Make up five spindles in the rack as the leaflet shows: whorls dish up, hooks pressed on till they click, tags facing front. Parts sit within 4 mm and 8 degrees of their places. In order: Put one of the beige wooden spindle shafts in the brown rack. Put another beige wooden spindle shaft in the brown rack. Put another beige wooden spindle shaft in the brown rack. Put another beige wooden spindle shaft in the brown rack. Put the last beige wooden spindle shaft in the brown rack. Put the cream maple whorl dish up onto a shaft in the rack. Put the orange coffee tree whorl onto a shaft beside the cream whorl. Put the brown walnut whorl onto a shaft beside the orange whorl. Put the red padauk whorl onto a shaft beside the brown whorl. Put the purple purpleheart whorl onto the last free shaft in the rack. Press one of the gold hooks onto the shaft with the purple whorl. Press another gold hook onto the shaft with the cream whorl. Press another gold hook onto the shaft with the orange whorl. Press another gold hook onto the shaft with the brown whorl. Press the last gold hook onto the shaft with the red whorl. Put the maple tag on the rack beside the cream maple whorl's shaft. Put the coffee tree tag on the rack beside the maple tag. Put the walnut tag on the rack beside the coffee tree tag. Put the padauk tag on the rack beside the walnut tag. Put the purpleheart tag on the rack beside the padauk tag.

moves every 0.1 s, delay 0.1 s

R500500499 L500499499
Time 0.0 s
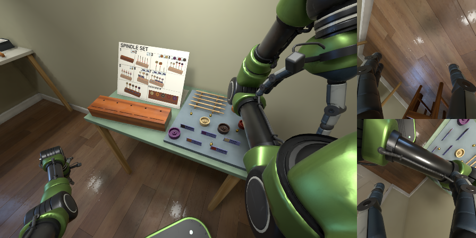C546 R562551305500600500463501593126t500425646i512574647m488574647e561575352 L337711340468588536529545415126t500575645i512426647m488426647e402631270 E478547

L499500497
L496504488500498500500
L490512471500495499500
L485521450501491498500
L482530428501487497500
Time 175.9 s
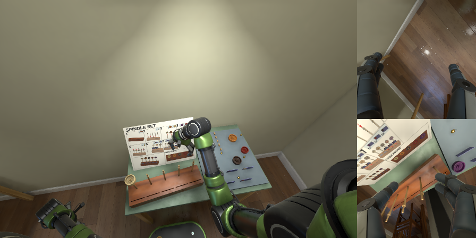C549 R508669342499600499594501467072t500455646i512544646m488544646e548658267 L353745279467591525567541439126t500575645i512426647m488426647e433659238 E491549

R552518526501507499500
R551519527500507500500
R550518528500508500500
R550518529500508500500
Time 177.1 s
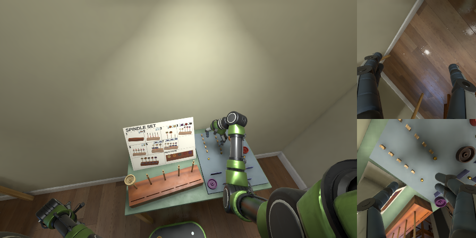C549 R560688372499600499582500443072t500455646i512544646m488544646e560655279 L353745279467591525567541439126t500575645i512426647m488426647e433659238 E491549

R551519525501510499500
R551519527501512499500
R550519527501514499500
R548520527500517499500
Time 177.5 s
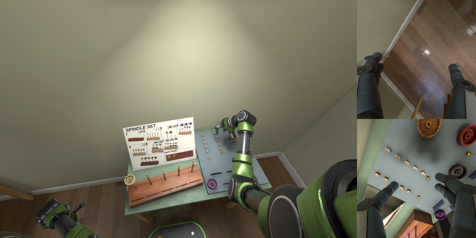C549 R577695381499600500575500433072t500455646i512544646m488544646e566651286 L353745279467591525567542439126t500575645i512426647m488426647e433659238 E491549

R546520526500519499500
R546520527500520499500
R544521526501519499500
R535524520501515500500
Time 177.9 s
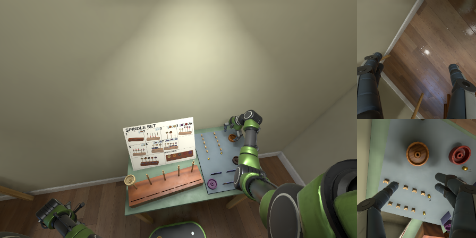C549 R594702391500600499558499419072t500455646i512544646m488544646e572646295 L353745278467591525567542439126t500575645i512426647m488426647e433659238 E491549

R524527513501511500500
R512525505
R505519501501503499500
R501510499
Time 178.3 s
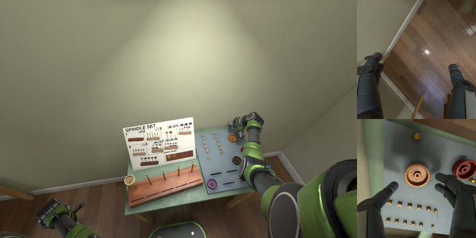C549 R602711395499600499548500412072t500455646i512544646m488544646e577640301 L353744278467591525567542439126t500575645i512426647m488426647e433659238 E491549

hold
hold
R499500499
hold
hold
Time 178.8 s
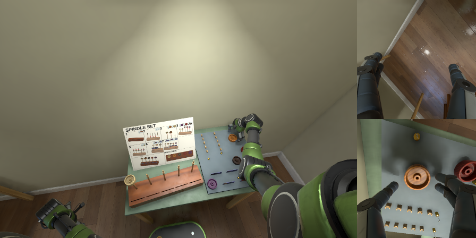C549 R602713396500600500547500412072t500455646i512544646m488544646e577640302 L353745278467591525567542439126t500575645i512426647m488426647e433659238 E491549

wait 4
R500498499
hold
hold
hold
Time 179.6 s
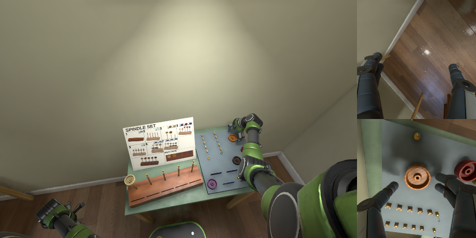C549 R602713396500600500547500412072t500455646i512544646m488544646e577640302 L353745278467591525567542439126t500575645i512426647m488426647e433659238 E491549

R500501499
R500503499
R500507498
R500510498
R500513498
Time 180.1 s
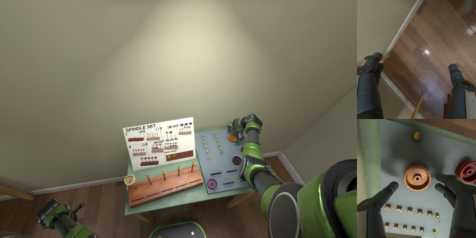C549 R602715395500600500548500412072t500455646i512544646m488544646e577640302 L353745278467591525567542439126t500575645i512426647m488426647e433659238 E491549

R501513498
R501510498
R501506499
R500503499
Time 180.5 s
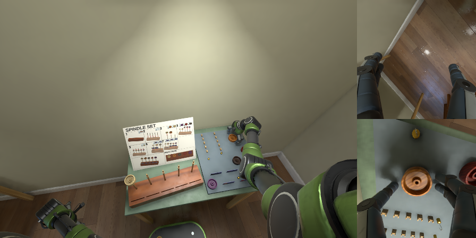C549 R602719395500600500547500412072t500455646i512544646m488544646e578639303 L353745278467591525567542439126t500575645i512426647m488426647e433659238 E491549

hold
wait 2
Rt500504500i500495501m500495501
hold
Rt500504499i500495500m500495500
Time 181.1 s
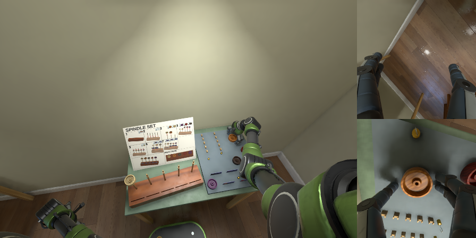C549 R602720395500600500547500412071t500455646i512543646m488544646e578639303 L353745278467591525567542439126t500575645i512426647m488426647e433659238 E491549

Rt500504500i500495500m500495500
Rt500505500i500495500m500495500
Rt500505500i500495500m500495500
Rt500505500i500495500m500495500
